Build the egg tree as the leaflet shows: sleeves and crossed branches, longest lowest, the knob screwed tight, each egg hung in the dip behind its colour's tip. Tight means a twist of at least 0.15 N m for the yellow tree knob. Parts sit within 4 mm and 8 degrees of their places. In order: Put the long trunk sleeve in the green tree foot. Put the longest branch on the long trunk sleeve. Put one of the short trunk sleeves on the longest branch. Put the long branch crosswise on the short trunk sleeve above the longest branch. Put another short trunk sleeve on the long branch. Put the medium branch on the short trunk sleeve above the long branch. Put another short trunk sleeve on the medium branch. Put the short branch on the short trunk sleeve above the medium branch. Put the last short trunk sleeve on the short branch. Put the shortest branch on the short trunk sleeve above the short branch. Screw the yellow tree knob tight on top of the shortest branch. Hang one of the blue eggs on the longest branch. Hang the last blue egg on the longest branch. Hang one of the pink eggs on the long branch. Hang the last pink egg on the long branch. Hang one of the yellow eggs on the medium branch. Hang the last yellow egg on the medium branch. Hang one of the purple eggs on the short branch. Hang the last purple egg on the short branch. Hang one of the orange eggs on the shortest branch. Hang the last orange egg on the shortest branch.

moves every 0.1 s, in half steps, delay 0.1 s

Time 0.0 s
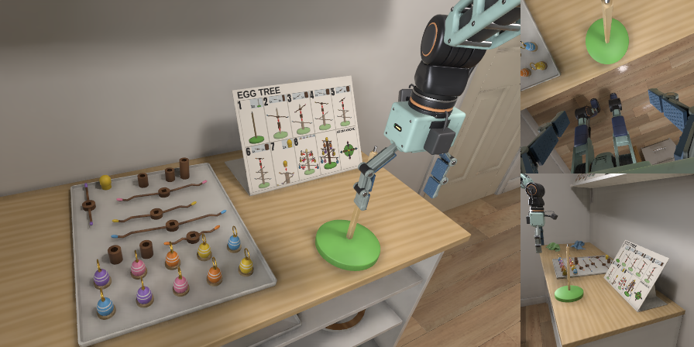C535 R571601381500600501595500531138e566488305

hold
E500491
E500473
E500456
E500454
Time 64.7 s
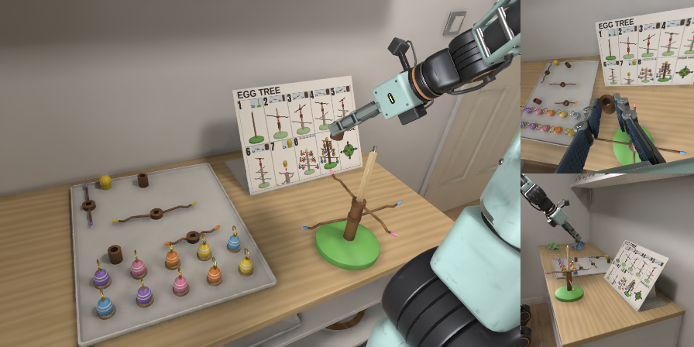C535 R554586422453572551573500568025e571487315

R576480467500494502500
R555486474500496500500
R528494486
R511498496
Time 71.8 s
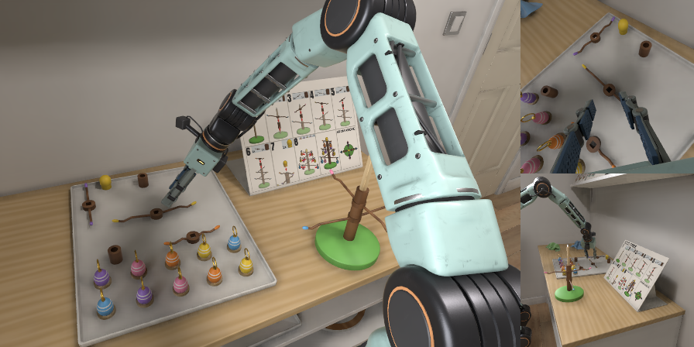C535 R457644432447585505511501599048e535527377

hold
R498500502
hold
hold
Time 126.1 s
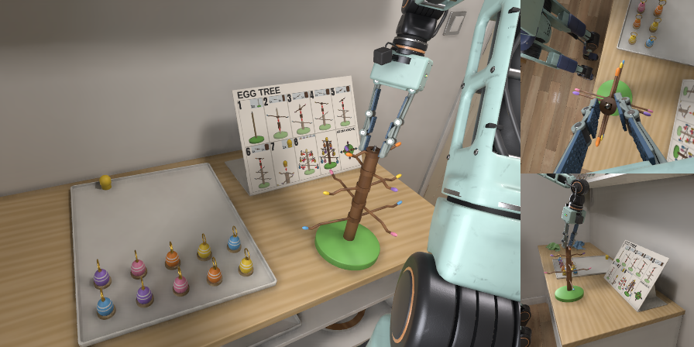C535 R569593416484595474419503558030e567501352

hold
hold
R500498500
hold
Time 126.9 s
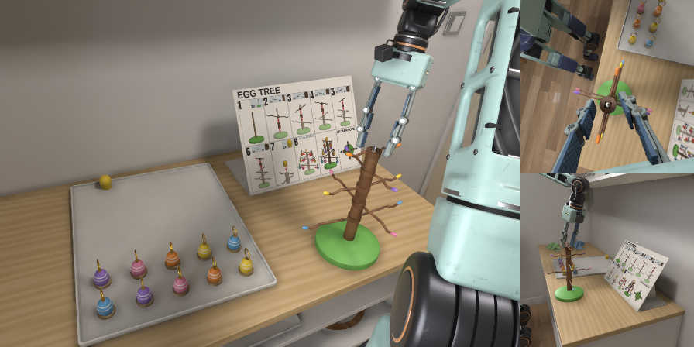C535 R569590417484595474419503558046e567501352

R513414524
R507420523500502502500
R495436519498506502500
R474466512498510502500
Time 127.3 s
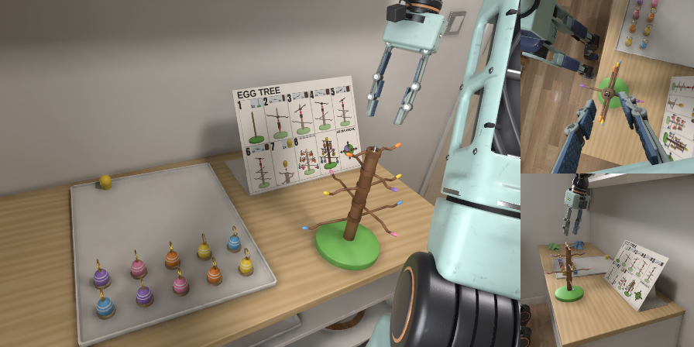C535 R571574422484595474419502559046e568502354

R453496505495516503500
R429522499495522503500
R415540497495526505500
R404546496495528507500
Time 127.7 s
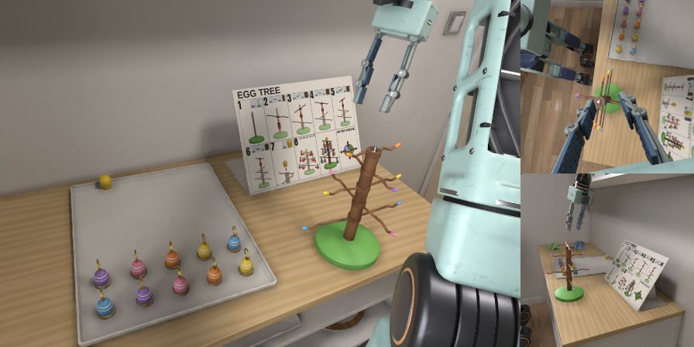C535 R562571423479594474427502568046e566503355

R402548495495530507500
R401548497495530507500
R401546501497528508500e472498500
R402546505497530508500
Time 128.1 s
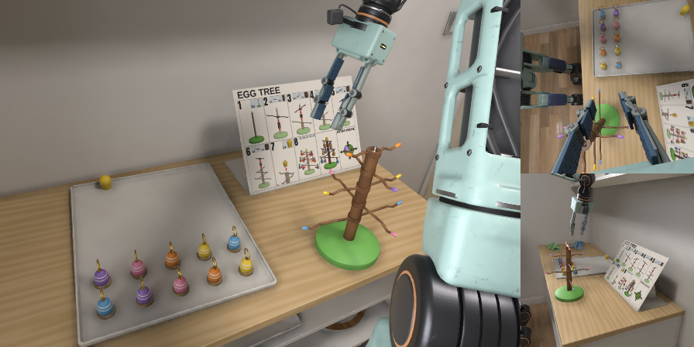C535 R540582423469592476443502582046e561501354

R402546507497530508500
R403546512497530508500
R403546514499530508500
R401544515499530508500
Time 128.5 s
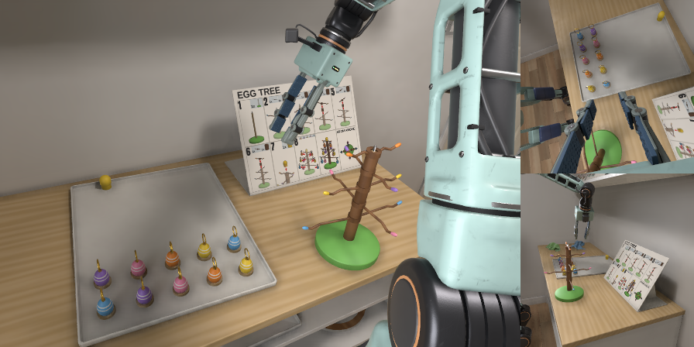C535 R519592425459589481462502593046e555502355

R400542517499530508500
R401544524501530508500
R403542526501530508500
R403542528501530508500
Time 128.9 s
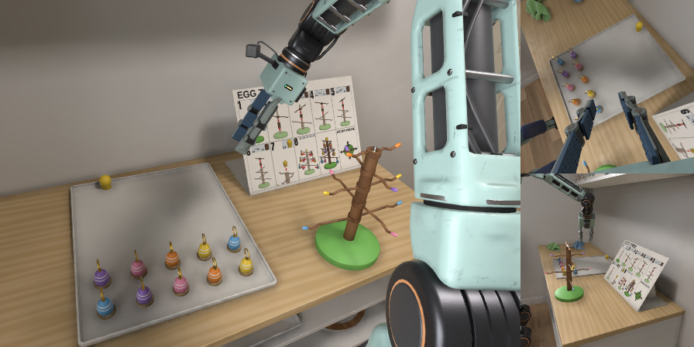C535 R497602429451586490484502599046e550505358

R402542530503530509500
R402542530503530509500
R403540528503530509500
R400540529505530509500
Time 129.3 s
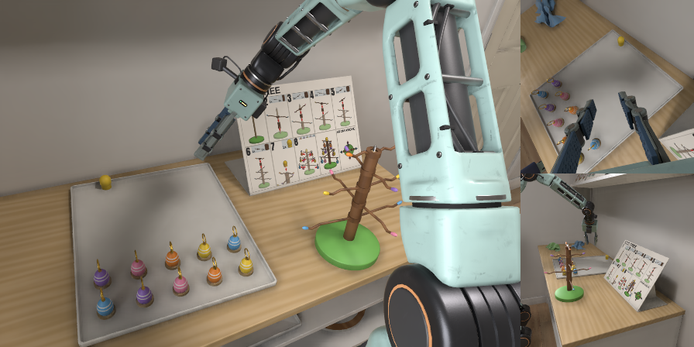C535 R476611435445583502506502600046e542509363

R402540530505530509500
R404540530505530509500
R402540532505530509500
R402540532505530509500
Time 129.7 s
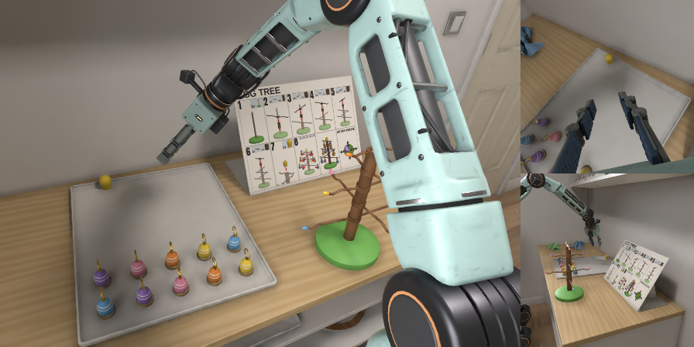C535 R455620442442580516528501596046e532516367

R404540530505530507500
R402542530507530507500
R404542530507530507500
R406542532507530507500
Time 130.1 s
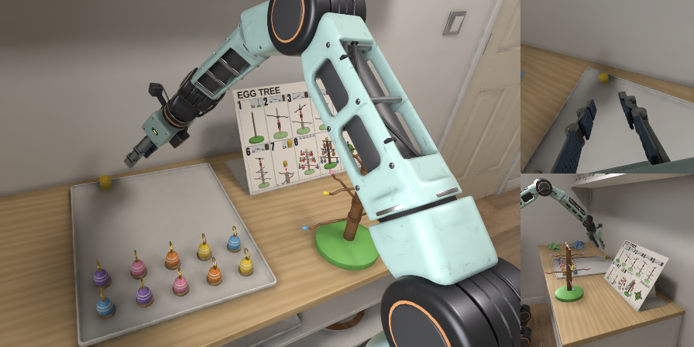C535 R434629448443576531548501588046e517526369

R408540531507530507500
R423532525507524505500
R443522518506518503500
R468510511504510503500
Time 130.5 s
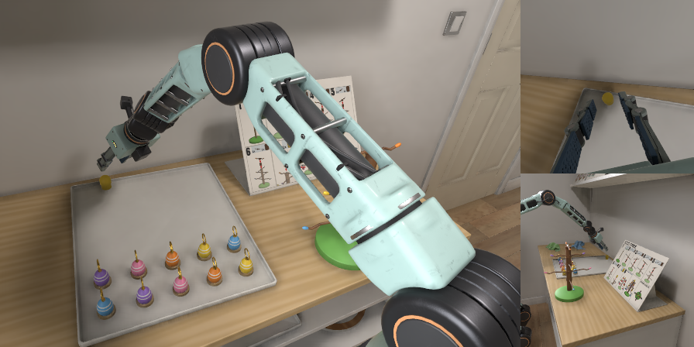C535 R415638454447572544565501576046e498541364

hold
R499498504
hold
R498506502
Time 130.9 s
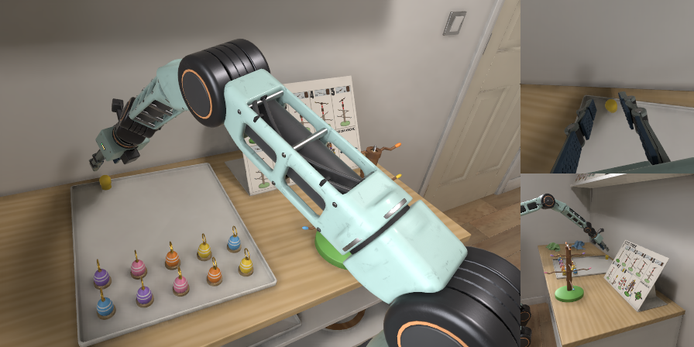C535 R411639456448571548568501573046e493545362

R495526505
R492548511
R488564514
R488564514
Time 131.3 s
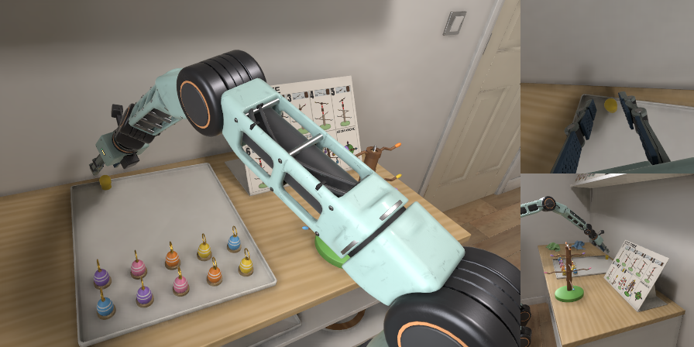C535 R410644457448571548568500573046e492550363

R488554510
R493542509
R495522505
hold
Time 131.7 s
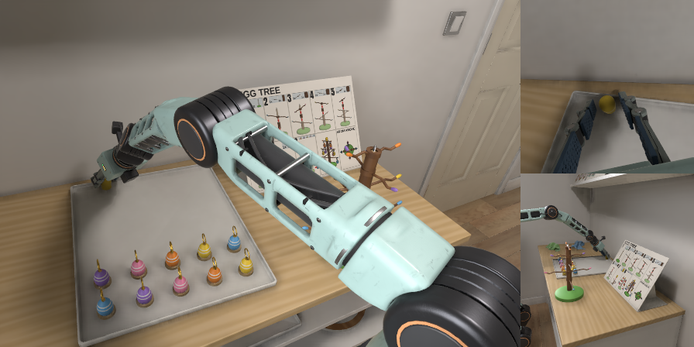C535 R407656459448571548568500573046e490563366

hold
hold
R500500500500502500471
hold
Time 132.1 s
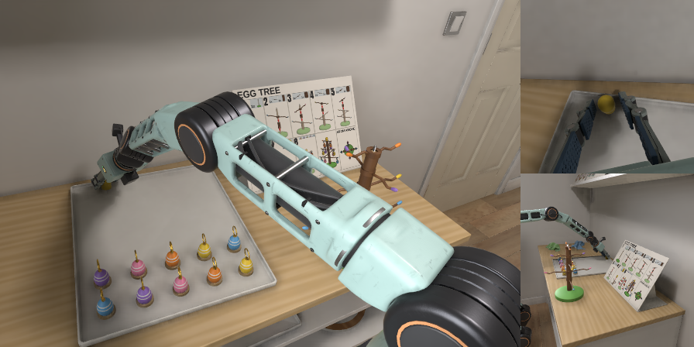C535 R407657460448571548568500573046e490564366

hold
hold
hold
hold
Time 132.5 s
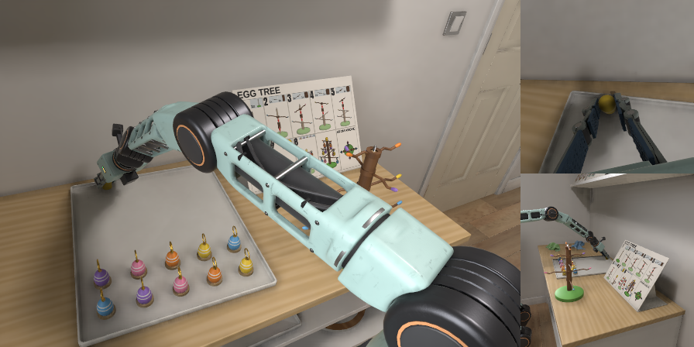C535 R407657460448571548569500573028e490564365

hold
hold
R500472500
R500442500e496456485
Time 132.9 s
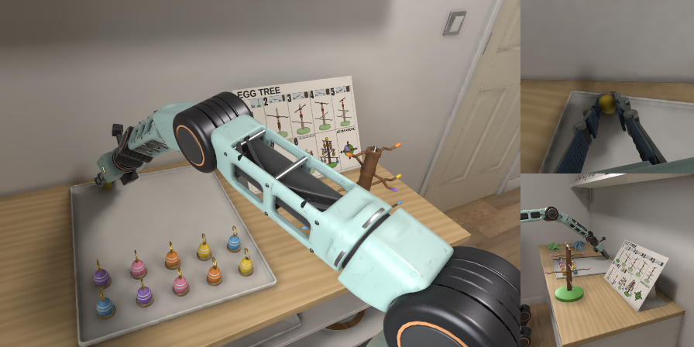C535 R407657460448571548569500573028e490564365

R504424499e493444479
R507430495500502498500e497442479
R520448489500508500500e499440478
R536472477500514500500e498438471
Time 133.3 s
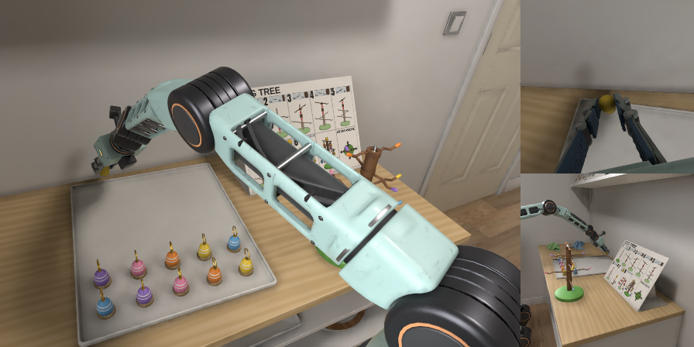C535 R408643459449571549569500572028e489553362

R556496464500522498500e503432468
R573510456500530498500e503434466
R584518450500534500500
R589520447498536500500
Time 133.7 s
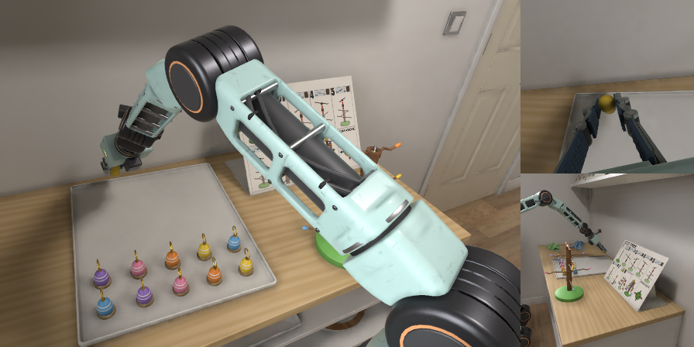C535 R419640452457570557579500561028e491539356

R591520447498536498500e489460452
R593520447498536498500
R595520448498536498500
R591520449500536498500
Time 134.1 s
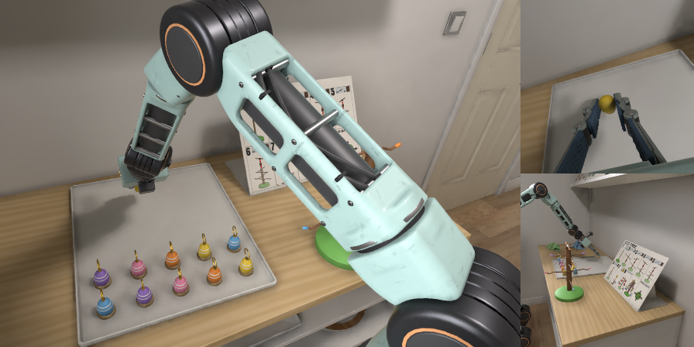C535 R438644440472570565592501538028e492528349

R589522447500536498500
R586518450500536498500
R571516460498530498500
R549512473498520498500
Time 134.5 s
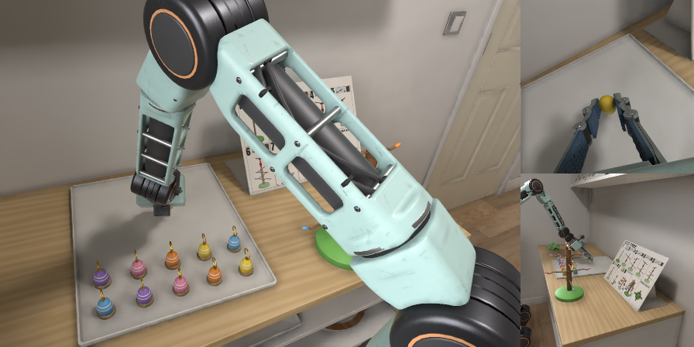C535 R457648429490570570599501513028e490524342

R528508486500512498500
hold
hold
hold
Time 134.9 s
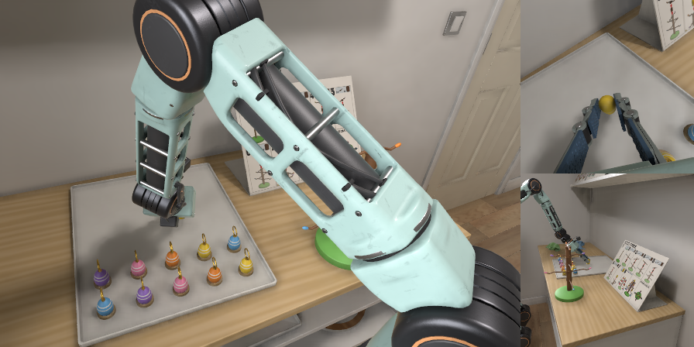C535 R464649425498570571600500503028e489524339

hold
hold
R500504500
R500508500
R500512500498500500500
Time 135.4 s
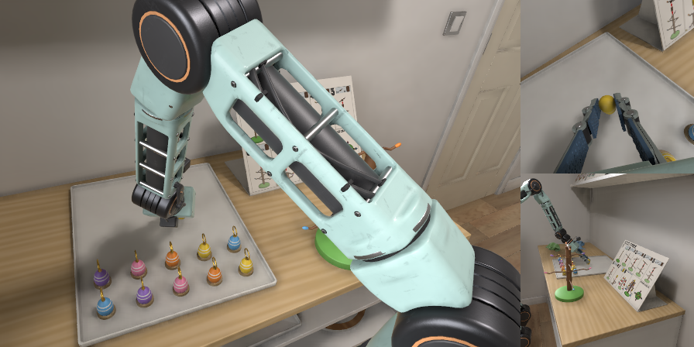C535 R464650425498571571600500503028e489524339

R500512500
R500510500
R500510500500500502500
R500510500
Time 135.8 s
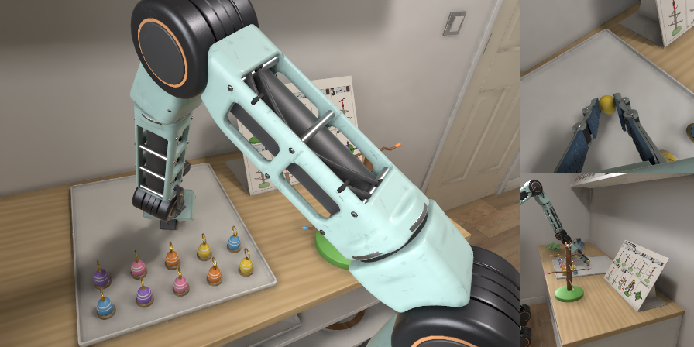C535 R464652425498571570600500503028e488526340

R500512500
R498512500
R500510500
R500510500
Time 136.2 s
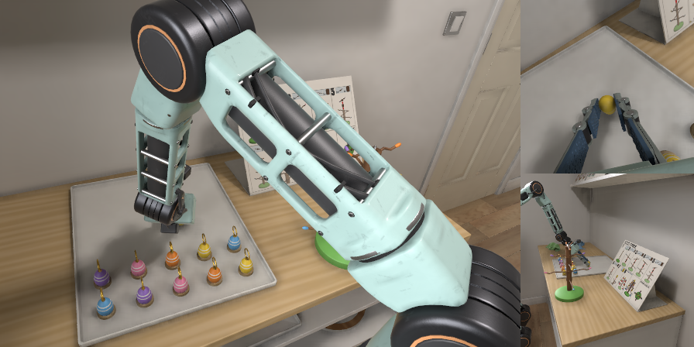C535 R464655425497571570600501503028e487527341

R500508500
R500506500
R500504500498500500500
R500504500
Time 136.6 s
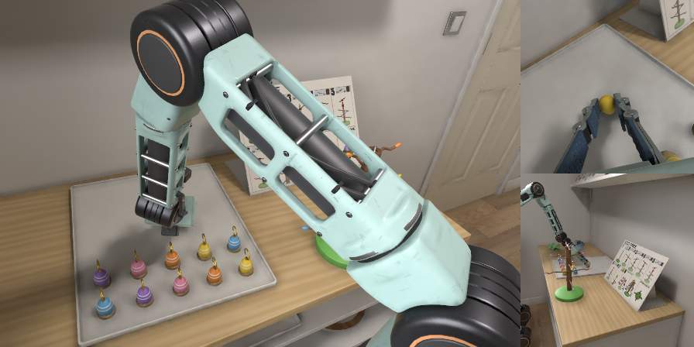C535 R464657425497571570600501503028e487529342

R500504500
R500506500
R500506500
R500500500
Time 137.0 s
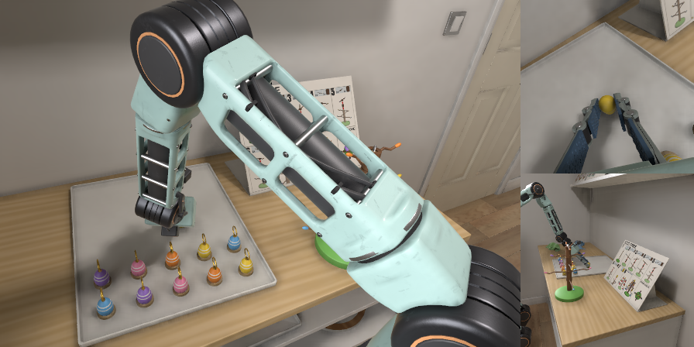C535 R464657425497571570600501503028e487529342

hold
hold
hold
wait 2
R500500500500500500518
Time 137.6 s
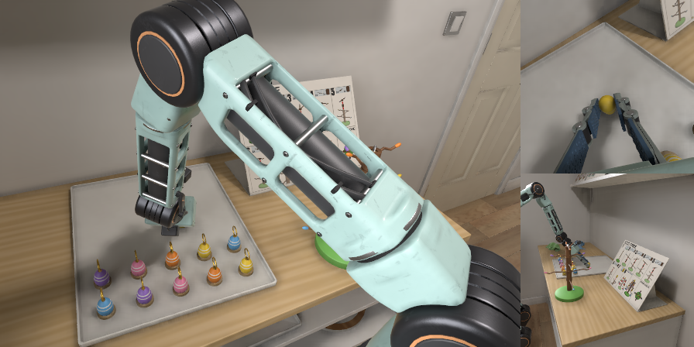C535 R464657425497572570600501503028e487529342

R500500498
hold
hold
hold
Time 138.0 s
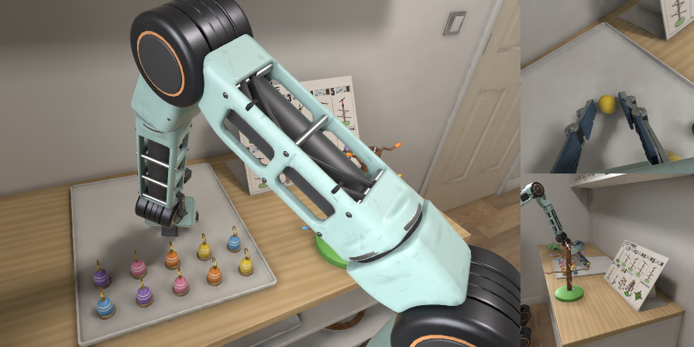C535 R464657425497572570600501503046e487529342

R500498500
R499492494
R501480482
R500470472500498500500
R503464466498494500500
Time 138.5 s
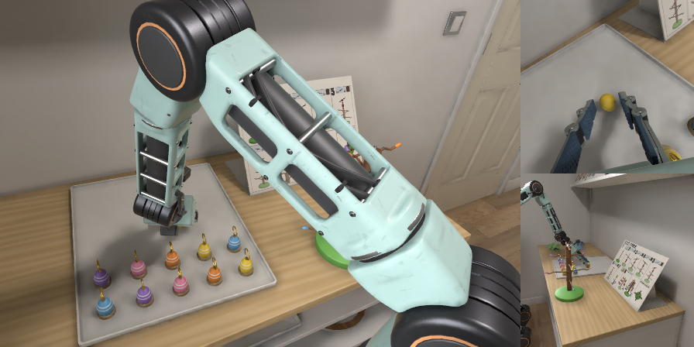C535 R464654422497572570600501503046e487527341

R503464470494490499500
R501470482488484498500
R501478494484476498500
R504486503482472497500
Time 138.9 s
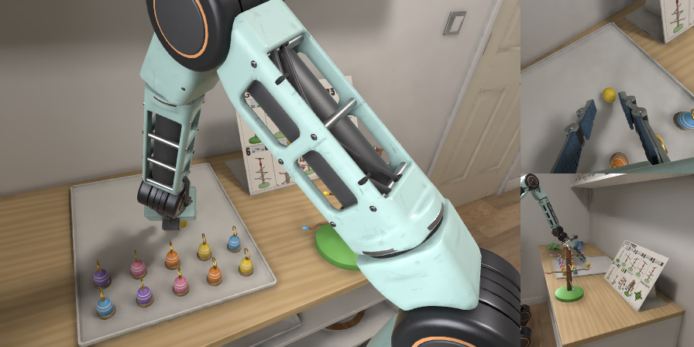C535 R464647417491576565599500514046e493518337

R503492507481470495500
R500492510481470495500
R500492510481470493500
R502492510483470493500
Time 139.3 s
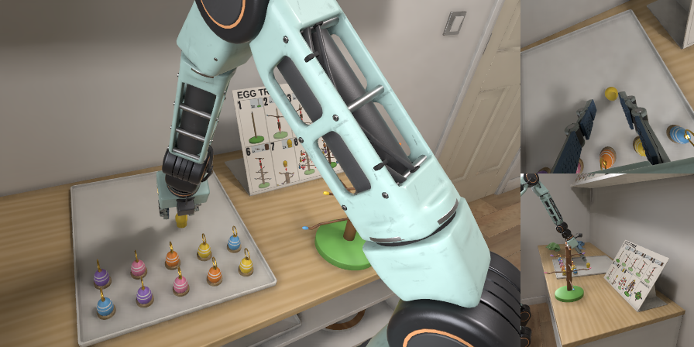C535 R465645418481584550594501535046e501513342

R501492508483470491500
R502492510483470491500
R501492508483470489500
R504492511485470490500
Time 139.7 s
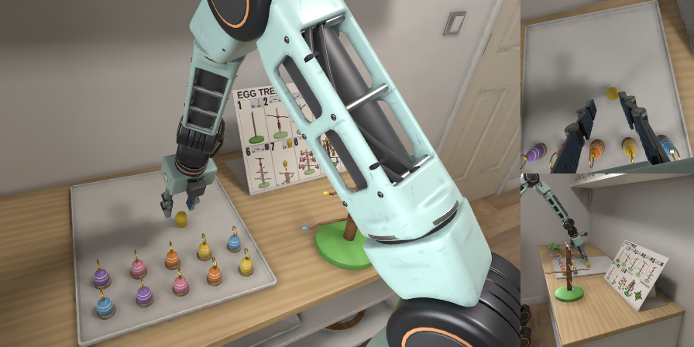C535 R465643420477591534583500556046e503512344

R503492509486470488500
R504494511486470488500
R502494510488470486500
R504494511488470486500
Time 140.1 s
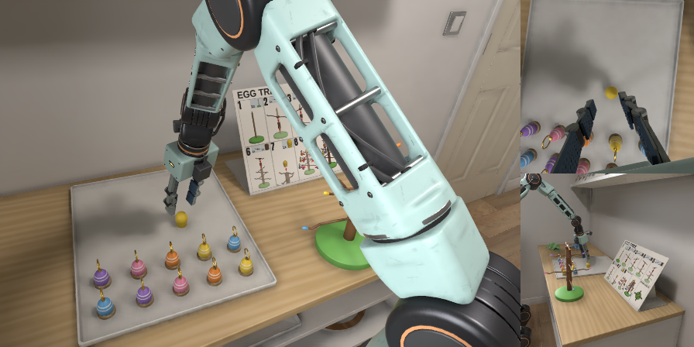C535 R466641422480596518568500573046e503515348

R503492509488470486500
R502492510490470484500
R502492510493470483500
R505494509492470483500
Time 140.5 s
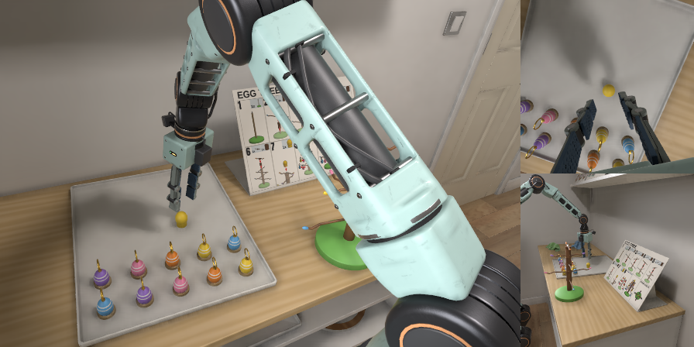C535 R466640424489599506549500587046e501521352

R505494509492474485500
R503494509494478489500
R501496506497484491500
hold
